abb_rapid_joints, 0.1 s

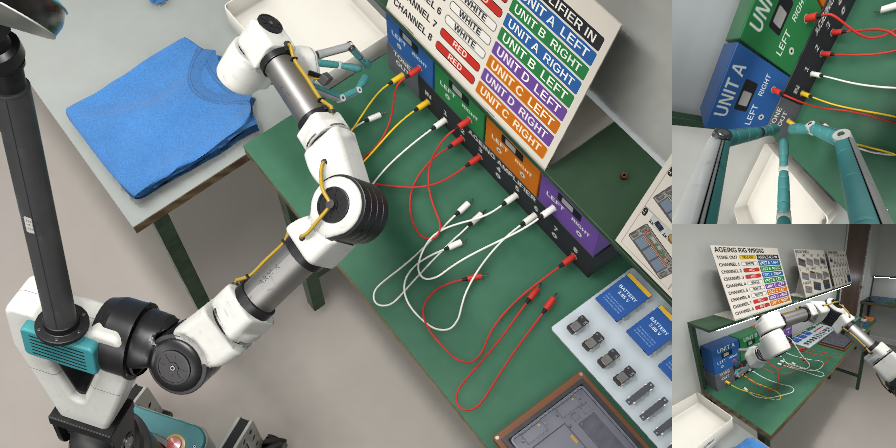R joints -28 141 64 94 -109 90 89, 766 -300 137, 58 -51 -63, -47 42 -77, 14, tips 0 -13 200, 12 7 199, -12 6 199. Torso joints 120. Base. Camera -341 -786 1829, 41 22 -89, 33 -94 -9
MoveAbsJ [-28.2,140.9,63.9,94.3,-109.4,89.8,89.2], vmax, fine, tool0;
g_MoveTo 14.0;
Set_thumb [0.0,-13.5,199.6];
Set_index [11.7,6.9,199.4];
Set_middle [-11.6,6.2,199.0];
Set_torso [119.6];
Set_base [0.0,0.0,0.0];

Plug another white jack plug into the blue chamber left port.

MoveAbsJ [-28.9,142.1,64.0,102.7,-108.4,95.9,100.9], vmax, fine, tool0;
g_MoveTo 14.1;
Set_thumb [0.0,-13.9,199.5];
Set_index [11.9,7.2,199.5];
Set_middle [-11.9,6.5,199.2];
Set_base [0.0,-0.1,0.0];
